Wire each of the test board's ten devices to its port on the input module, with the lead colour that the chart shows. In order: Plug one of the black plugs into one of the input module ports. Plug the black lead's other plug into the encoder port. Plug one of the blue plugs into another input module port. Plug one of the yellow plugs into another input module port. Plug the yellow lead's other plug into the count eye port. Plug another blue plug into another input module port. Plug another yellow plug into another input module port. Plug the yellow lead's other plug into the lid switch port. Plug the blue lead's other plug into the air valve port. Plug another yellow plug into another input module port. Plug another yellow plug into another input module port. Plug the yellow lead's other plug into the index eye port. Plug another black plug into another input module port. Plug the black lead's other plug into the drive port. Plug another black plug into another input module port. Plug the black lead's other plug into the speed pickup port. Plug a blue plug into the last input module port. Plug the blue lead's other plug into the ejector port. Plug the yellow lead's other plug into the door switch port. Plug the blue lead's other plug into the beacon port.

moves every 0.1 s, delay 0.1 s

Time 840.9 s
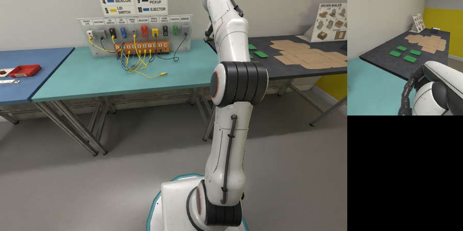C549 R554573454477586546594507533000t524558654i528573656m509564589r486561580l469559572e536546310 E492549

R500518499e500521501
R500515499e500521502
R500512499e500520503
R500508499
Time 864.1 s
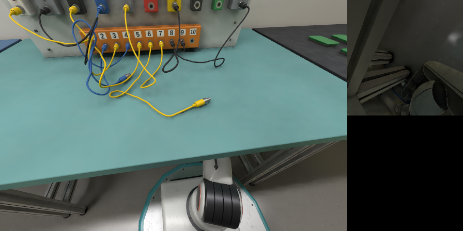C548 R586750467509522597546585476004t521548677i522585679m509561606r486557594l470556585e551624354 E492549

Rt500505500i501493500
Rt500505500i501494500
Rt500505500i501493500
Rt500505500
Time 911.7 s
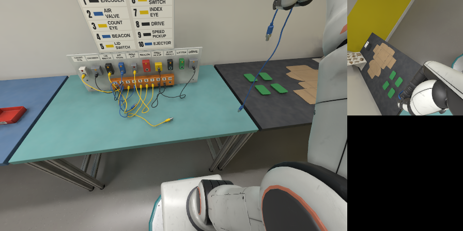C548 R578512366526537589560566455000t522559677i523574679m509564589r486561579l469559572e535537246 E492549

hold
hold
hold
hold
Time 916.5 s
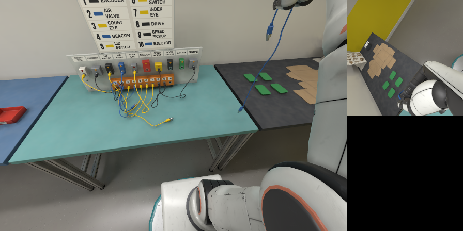C548 R578512366526537589560566455000t522559677i523574679m509564589r486561579l469559572e535537246 E492549

hold
hold
hold
hold
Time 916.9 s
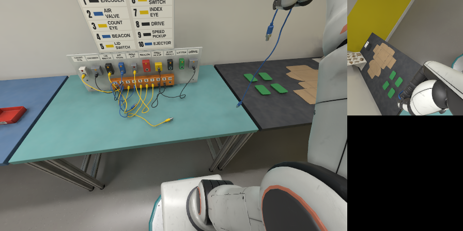C548 R578512366526537589560566455000t522559677i523574679m509564589r486561579l469559572e535537246 E492549

hold
hold
hold
hold
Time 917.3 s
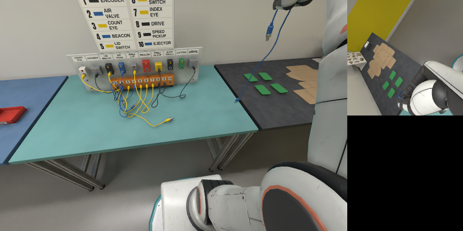C548 R578512366526537589560566455000t522559677i523574679m509564589r486561579l469559572e535537246 E492549

hold
hold
hold
hold
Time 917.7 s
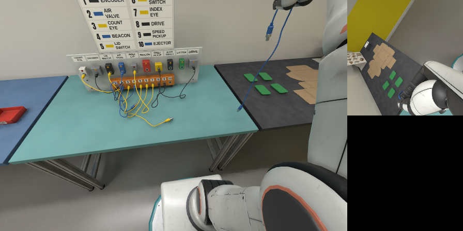C548 R578512366526537589560566455000t522559677i523574679m509564589r486561579l469559572e535537246 E492549

hold
hold
hold
hold
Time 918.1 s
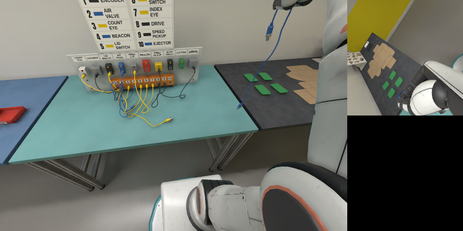C548 R578512366526537589560566455000t522559677i523574679m509564589r486561579l469559572e535537246 E492549

hold
hold
hold
hold
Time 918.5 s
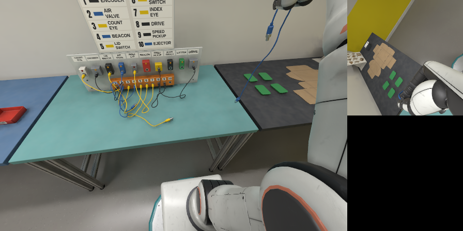C548 R578512366526537589560566455000t522559677i523574679m509564589r486561579l469559572e535537246 E492549

hold
hold
hold
hold
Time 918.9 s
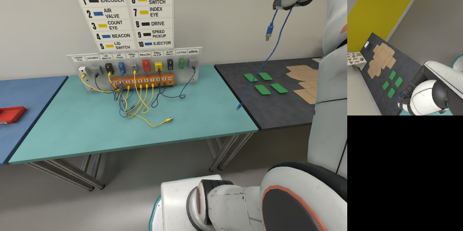C548 R578512366526537589560566455000t522559677i523574679m509564589r486561579l469559572e535537246 E492549

hold
hold
hold
hold
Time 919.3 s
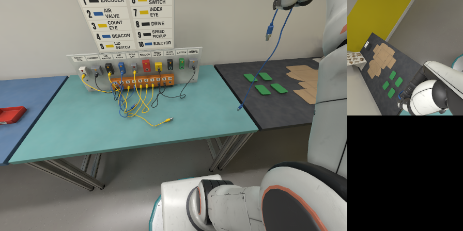C548 R578512366526537589560566455000t522559677i523574679m509564589r486561579l469559572e535537246 E492549

hold
hold
hold
hold
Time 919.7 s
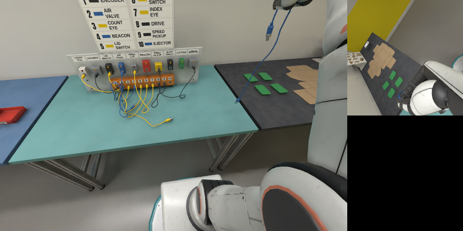C548 R578512366526537589560566455000t522559677i523574679m509564589r486561579l469559572e535537246 E492549

hold
hold
hold
hold
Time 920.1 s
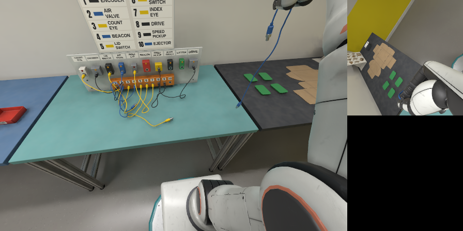C548 R578512366526537589560566455000t522559677i523574679m509564589r486561579l469559572e535537246 E492549

hold
hold
hold
hold
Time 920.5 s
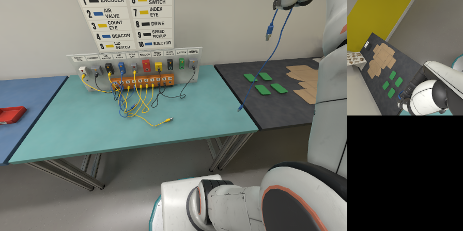C548 R578512366526537589560566455000t522559677i523574679m509564589r486561579l469559572e535537246 E492549

hold
hold
hold
hold
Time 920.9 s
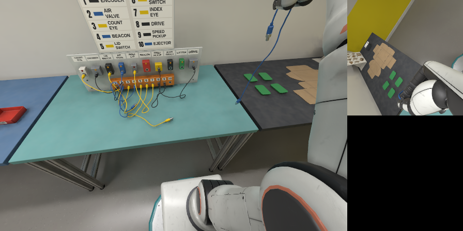C548 R578512366526537589560566455000t522559677i523574679m509564589r486561579l469559572e535537246 E492549

hold
hold
hold
hold
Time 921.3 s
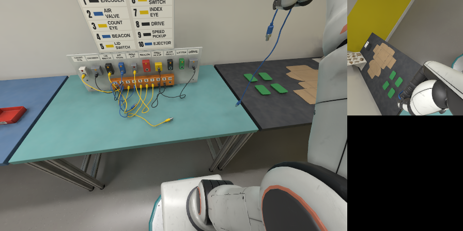C548 R578512366526537589560566455000t522559677i523574679m509564589r486561579l469559572e535537246 E492549

hold
hold
hold
hold
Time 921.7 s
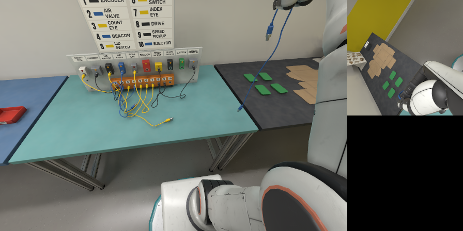C548 R578512366526537589560566455000t522559677i523574679m509564589r486561579l469559572e535537246 E492549

hold
hold
hold
R500501506
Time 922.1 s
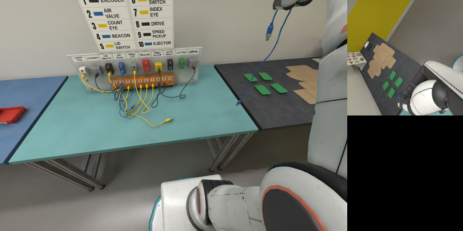C548 R578512366526537589560566455000t522559677i523574679m509564589r486561579l469559572e535537246 E492549

R499503512499500500500
R498506520
R497507524499500500500
R498508525499500500500
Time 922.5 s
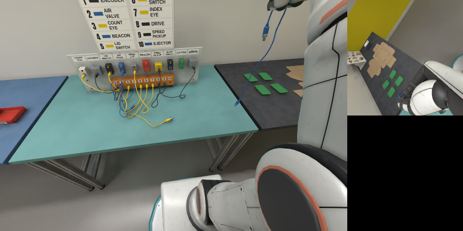C548 R577514374526538589560566454000t522559677i523574679m509564589r486561579l469559572e535536253 E492549

R499508524499500500500
R498508523499500500500
R497509522499500501500
R497508522
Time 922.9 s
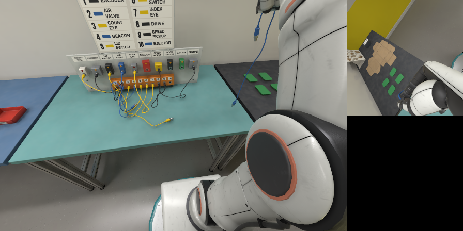C549 R574518387525541588560565453000t522559677i523574679m509564589r486561579l469559572e535536264 E492549

R497506523499500500500
R497507523
R497509522499499500500
R497511520498499500500
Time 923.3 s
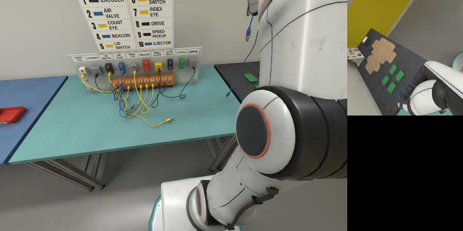C549 R573521396525542587559564451000t522559677i523574679m509564589r486561579l469559572e535536271 E492549

R497514518498500501500
R499518512497500501500
R501521505496500501500
R501521497496500501500
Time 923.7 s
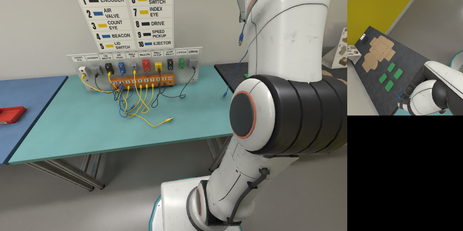C549 R572530403525547584558562448000t522559677i523574679m509564589r486561579l469559572e534536278 E492549

R501521492496500502500
R502519487496500502500
R503517485495500502500
R503516481495500502500
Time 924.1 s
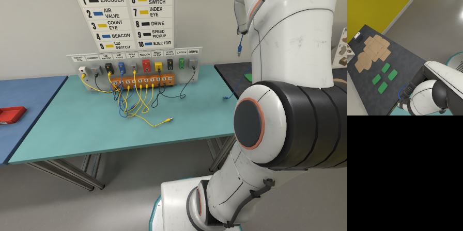C549 R573539398523553582557560444000t522559677i523574679m509564589r486561579l469559572e535536272 E492549

R504517480495500502500
R504516479495501502500
R503516480495501502500
R503515481495501502500
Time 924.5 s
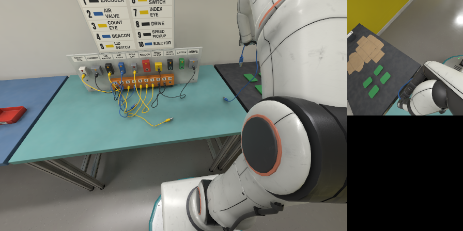C549 R574547390522558578555558441000t522559677i523574679m509564589r486561579l469559572e535536265 E492549

R503515482495501502500
R503512485496500501500
R502509490497500501500
R501504495
